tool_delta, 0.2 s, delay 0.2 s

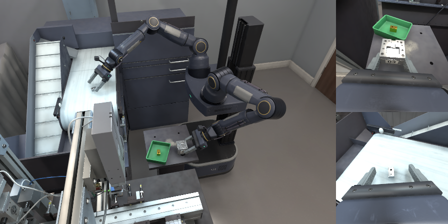R -458 750 1064, -64 60 -48, -60 -1 80, 95. L 87 973 769, -82 56 -13, -16 0 99, 60. Camera 1660, -1 67 74, 100 1 0

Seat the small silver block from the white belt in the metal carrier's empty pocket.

R496497506499500501449 L499500501500500500490
